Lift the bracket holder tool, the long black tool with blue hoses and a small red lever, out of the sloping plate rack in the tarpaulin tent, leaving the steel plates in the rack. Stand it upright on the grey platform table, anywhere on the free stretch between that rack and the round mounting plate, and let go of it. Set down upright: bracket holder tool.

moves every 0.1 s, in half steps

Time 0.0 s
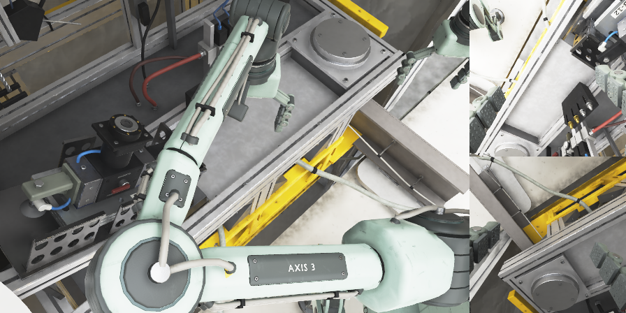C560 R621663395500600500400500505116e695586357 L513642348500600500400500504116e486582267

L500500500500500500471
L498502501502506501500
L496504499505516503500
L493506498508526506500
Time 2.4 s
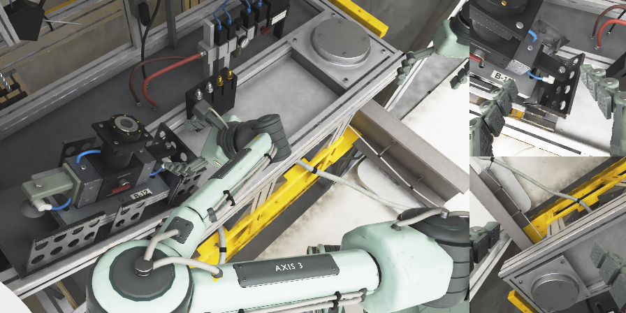C560 R621663395500600500400500505116e695586357 L484668352437570535534485593087e484589264

L478502490488500560500e475554582
L479496483490506561500e486550566
L479494479490510561500e489542551
L481490470491516557500
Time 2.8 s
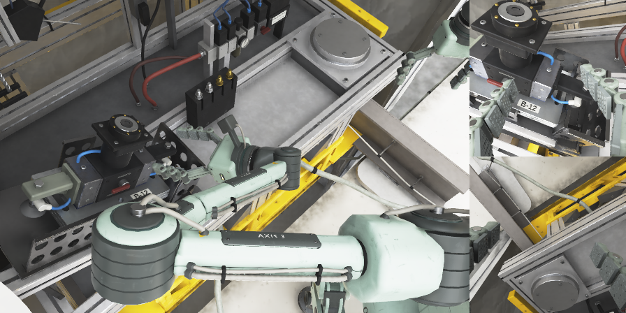C560 R621663395500600500400500505116e695586357 L479668348413534535541513590087e480599278

L479486464492522554500
L480484458491530550500
L481482454488538545500
L484482452488540537500
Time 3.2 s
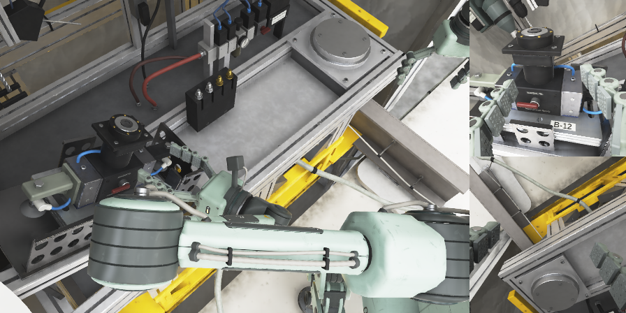C560 R621663395500600500400500505116e695586357 L475664338417506556554537576087e481594279

L487486456489538528500
L490490463491532519500
L492492473491524513500
L494494485494514508500
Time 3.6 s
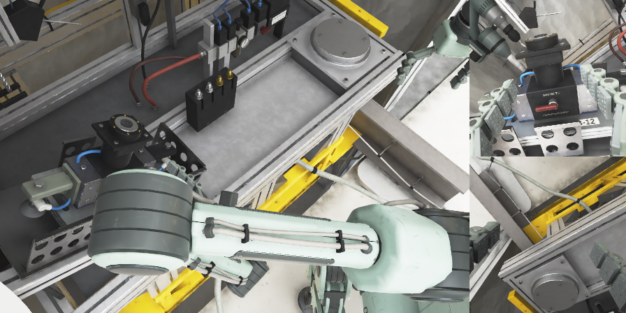C560 R621663395500600500400500505116e695586357 L473662330432500573563549559087e484583280

hold
hold
L499500502
L487500514
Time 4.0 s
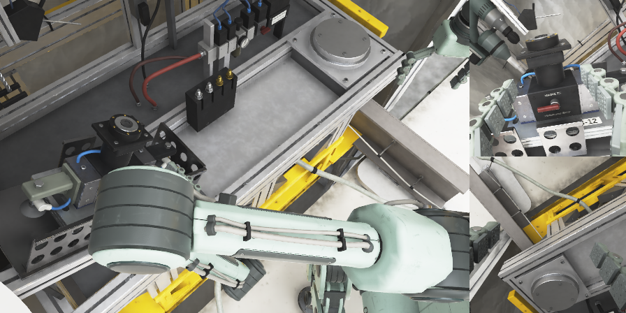C560 R620663395500600500400500505116e695586357 L472662330432500573564550559087e484582280

L473500529
L464500541
L457500547
L452500551
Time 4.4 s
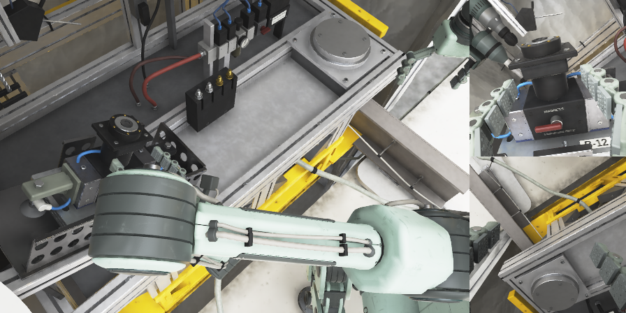C560 R621663395500600500400500505116e695586357 L463662340432500573563550559087e485581279

L448498552
L456498544
L470498533499500498494
L482498524
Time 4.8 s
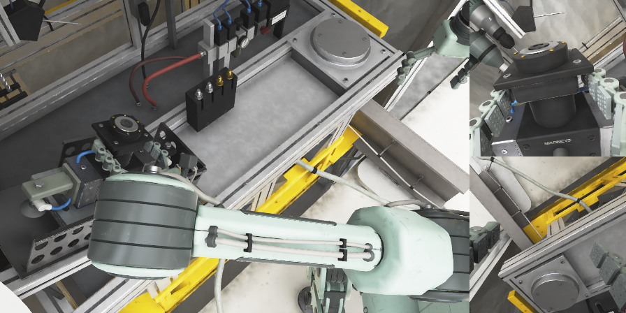C560 R621663395500600500400500505116e695586357 L455661348432500573564550559087e485581278

L490496515500500500487
L496496509
L499498504
hold
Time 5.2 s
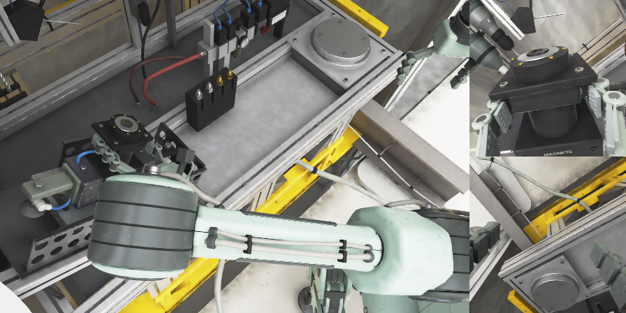C560 R621663395500600500400500505116e695586357 L454661351432500573563550559074e485581278

L500498500
L500498500500500500460
L500500500500500500460
L500500500500500500460
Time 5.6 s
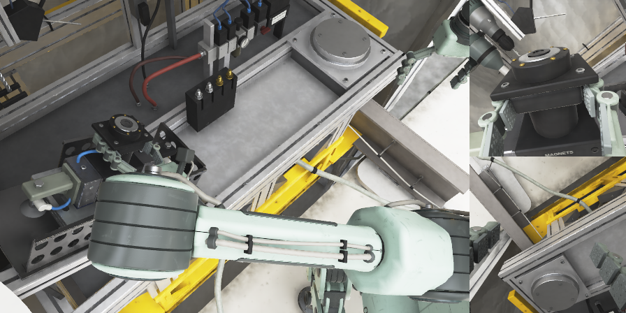C560 R621663395500600500400500505116e695586357 L454660351432500573563550559066e485581278

L500500500500502500490
L500500500500502500490
L502492501500500500490
L505480505
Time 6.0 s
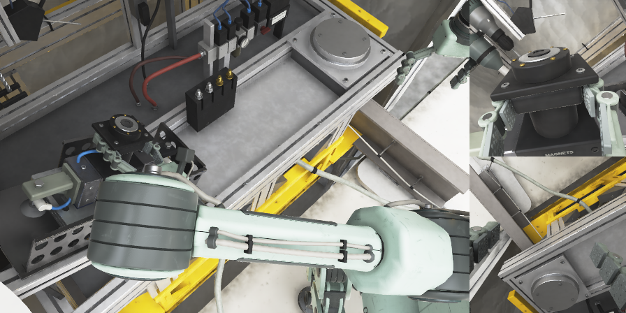C560 R620663395500600500400500505116e695586357 L454660351432501573564550559066e485581278

L510462506502500499500
L510442507506502500500
L510428512510500497500
L510424512510500497500
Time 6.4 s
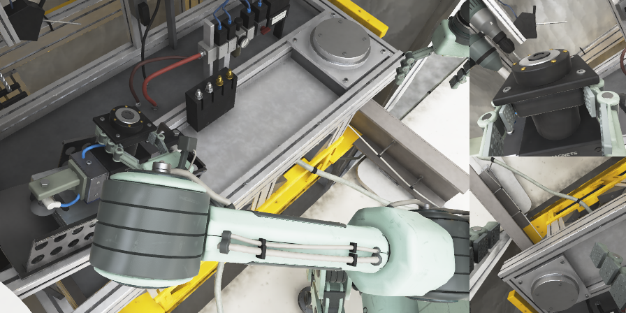C560 R620663395501600500400501505116e695586357 L456655352432503573567543560066e488574275

L507424510510500499500
L504440505508500498500
L503460503
L502478499
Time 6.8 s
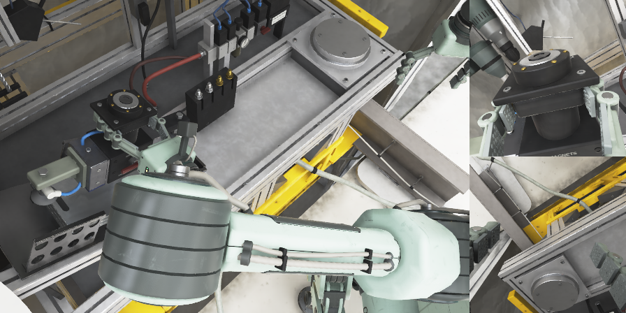C560 R620663395501600500400501505116e695586357 L457645354432502573569535563066e491568272

hold
hold
L512480507502500501500
L525478516507500496500
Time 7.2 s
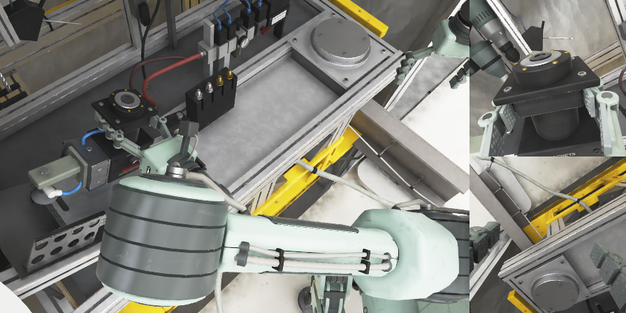C560 R620663395501600500400501505116e695586357 L459645355432501573569533564066e491568272

L543486527510502491500
L558476536513502488500
L573474546517502485500
L585474557518502484500
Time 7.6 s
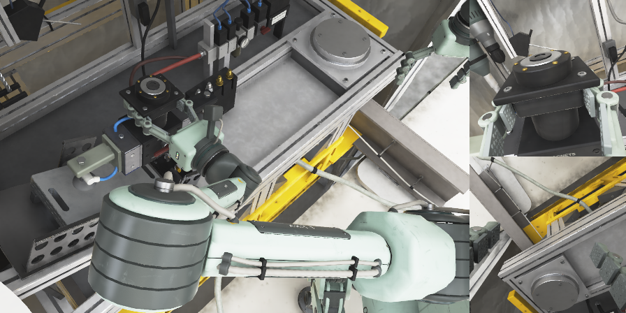C560 R620663395500600500400500505116e695586357 L472643364432502573572517567066e488574272

L593486563517504485500
L593488565515504487500
L591488566514504490500
L587490565510504493500
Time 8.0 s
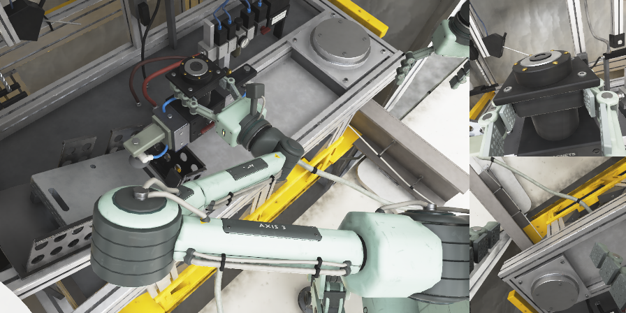C560 R620663395500600500400500505116e695586357 L489645376432503573573505568066e480596281

L584494561509504495500
L583496560
L586500561
L584502561e533612574
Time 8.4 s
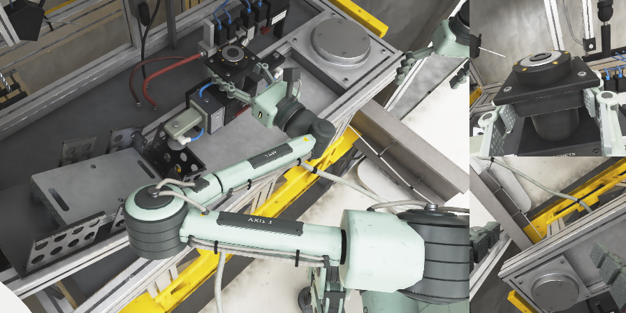C560 R620663395500600500400500505116e695586357 L507649390432502573573502568066e482627296

L583508560e544598575
L581514558e552586573
L577526557e556576565
L570532557e558566556
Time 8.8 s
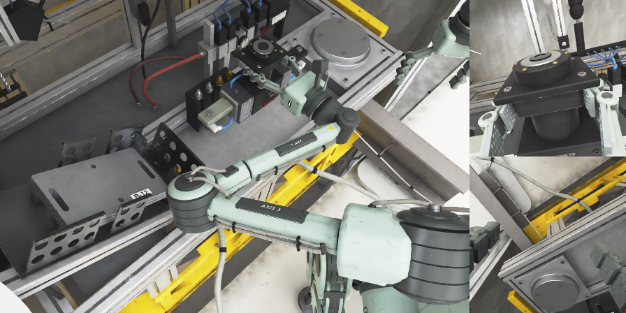C560 R620663395500600500400500505116e695586357 L525658405432501573573501568066e494648312

L562546551e554558545
L554560543e552550535
L538572533e543542521
L524576525e534534509
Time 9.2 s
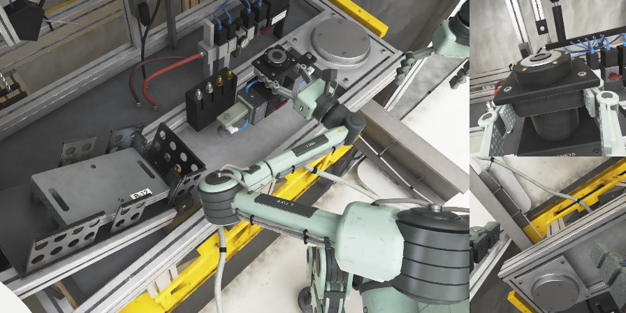C560 R620663395500600500400500505116e695586357 L534675414432500574574500568066e506661320

L511574516e525528501
L505564509e518522499
L501550504e514516498
L502540499e512512497
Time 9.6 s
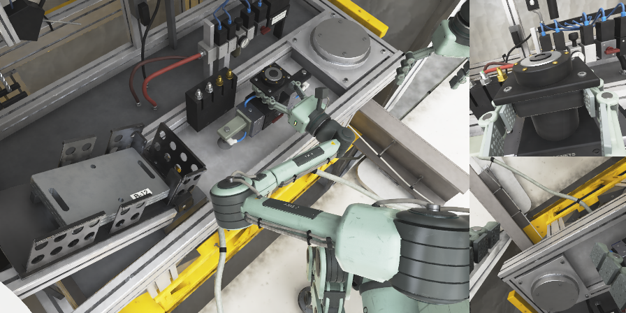C560 R620663395500600500400500505116e695586357 L535691416433501574574501567066e511667320

L501530498e510510497
L501520498e506508498
L500510500e504506499
L502500499e504502499
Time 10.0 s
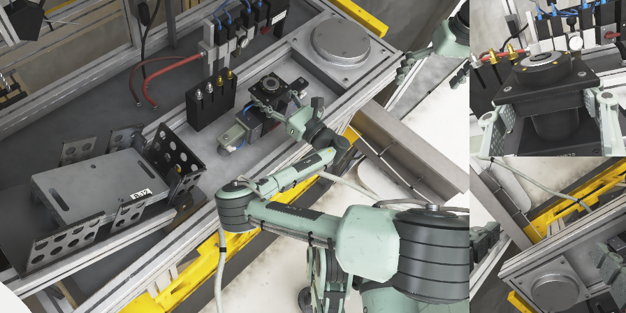C560 R620663395500600500400500505116e695586357 L535700416433502574574501567066e514670320

L502494499e502500501
L502494499e501500502
L502496501e501500502
L503498503e503502503
Le503502503
